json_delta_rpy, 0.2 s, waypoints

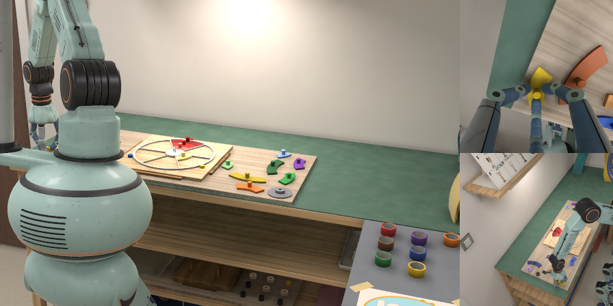R 308 386 31, 0 0 -100, -10 -99 0, 22, tips 0 -19 147, 16 9 147, -16 9 147. Base. Camera -1238 -747 734, 89 29 -36, 32 -95 2

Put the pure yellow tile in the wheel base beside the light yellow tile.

{"arm": {"position": {"x": 0.2, "y": 0.1, "z": 0.4}, "grip": 0.08, "thumb": {"thumb_x": 0.0, "thumb_y": 5.0, "thumb_z": 0.0}, "index": {"index_x": -5.0, "index_y": -2.0, "index_z": 0.0}, "middle": {"middle_x": 4.0, "middle_y": -2.6, "middle_z": 0.0}}, "base": {"forward": -0.7, "left": -0.2, "turn_left": 0.0}}
